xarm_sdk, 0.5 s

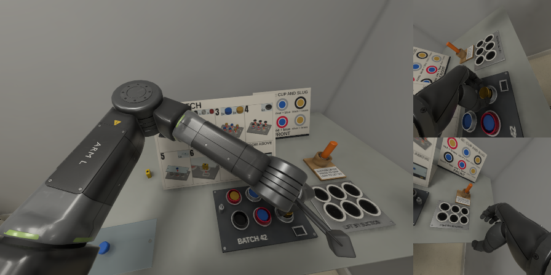R 371 -382 222, 0 0 -100, 100 0 0, 60, tips 15 9 124, 21 85 126, 4 85 125, -12 85 122, -27 83 111. L 374 -129 51, 0 0 -100, -70 72 0, 16, tips 14 -24 125, 15 -64 125, 7 -45 63, -10 -42 56, -22 -42 51. Base. Camera 154 24 464, 72 25 -65, 29 -96 -5
right.set_servo_cartesian([371.0, -382.1, 221.9, 179.9, 0.0, 90.1])
right.set_gripper_position(535)
right.move_thumb(15.1, 9.5, 124.3)
right.move_index(20.9, 84.9, 125.5)
right.move_middle(4.1, 84.9, 125.4)
right.move_ring(-12.4, 84.9, 121.7)
right.move_little(-26.6, 83.2, 110.8)
left.set_servo_cartesian([374.1, -128.7, 51.4, 179.9, 0.2, -135.9])
left.set_gripper_position(139)
left.move_thumb(14.4, -23.8, 124.6)
left.move_index(15.0, -64.2, 125.5)
left.move_middle(6.9, -44.9, 62.6)
left.move_ring(-9.8, -42.5, 56.0)
left.move_little(-21.9, -41.7, 51.1)
base.move(0.0, 0.0, 0.0)

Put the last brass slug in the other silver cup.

right.set_servo_cartesian([370.8, -381.9, 222.0, 179.9, 0.0, 90.1])
right.set_gripper_position(533)
right.move_thumb(15.2, 9.2, 124.3)
right.move_index(21.0, 84.5, 125.5)
right.move_middle(4.1, 85.1, 125.4)
right.move_ring(-12.4, 85.3, 121.7)
right.move_little(-27.6, 86.6, 108.7)
left.set_servo_cartesian([374.3, -128.5, 50.2, 180.0, 0.2, -135.9])
left.set_gripper_position(156)
left.move_thumb(14.6, -22.0, 124.6)
left.move_index(15.0, -65.8, 125.7)
left.move_middle(6.9, -44.4, 63.2)
left.move_ring(-9.9, -42.6, 55.7)
left.move_little(-21.4, -41.3, 51.5)
base.move(0.1, 0.1, 0.0)
